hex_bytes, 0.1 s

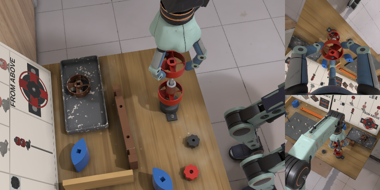R 54 644 461, 0 100 0, 35 0 -94, 50, tips 0 -33 146, 29 16 146, -29 16 146. Base. Camera 1684, -1 86 51, 100 1 0

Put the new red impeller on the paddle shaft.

80280B828800800800BF3800800800800800800800800800800800800
